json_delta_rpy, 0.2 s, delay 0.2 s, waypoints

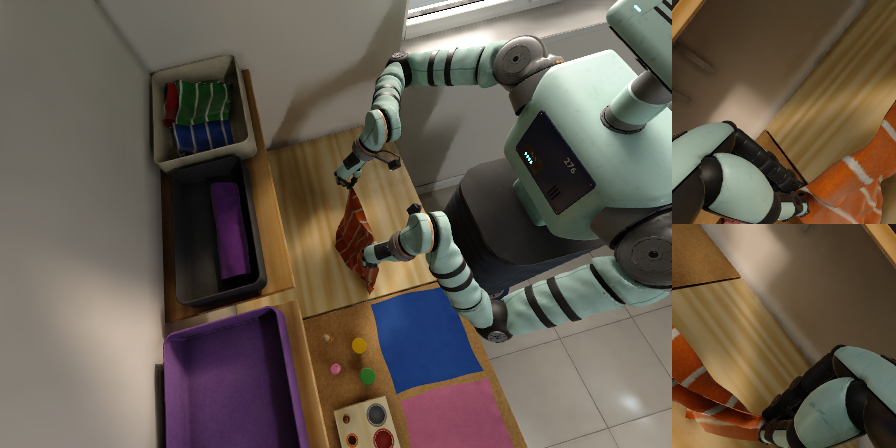R 482 -169 232, -2 0 -100, 99 13 -2, 0, tips 11 30 105, 17 41 105, 4 40 106. L 476 58 232, -2 0 -100, -100 8 2, 0, tips 12 -31 105, 17 -43 106, 3 -42 106. Base. Camera 575 251 955, -4 -40 -92, -97 24 -7

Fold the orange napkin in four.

{"right": {"position": {"x": -15.8, "y": -1.2, "z": 35.0}, "rotation": {"roll": 0.5, "pitch": -1.9, "yaw": -0.8}, "thumb": {"thumb_x": 1.8, "thumb_y": 12.9, "thumb_z": -3.9}, "index": {"index_x": -0.4, "index_y": -7.3, "index_z": -2.7}, "middle": {"middle_x": 0.1, "middle_y": -5.5, "middle_z": -2.9}}, "left": {"position": {"x": -15.8, "y": -1.2, "z": 35.0}, "rotation": {"roll": 0.4, "pitch": -0.8, "yaw": 1.8}, "thumb": {"thumb_x": 1.5, "thumb_y": -14.4, "thumb_z": -4.9}, "index": {"index_x": -0.7, "index_y": 8.2, "index_z": -3.0}, "middle": {"middle_x": 0.9, "middle_y": 3.3, "middle_z": -1.9}}, "base": {"forward": 0.2, "left": 0.3, "turn_left": -0.1}}
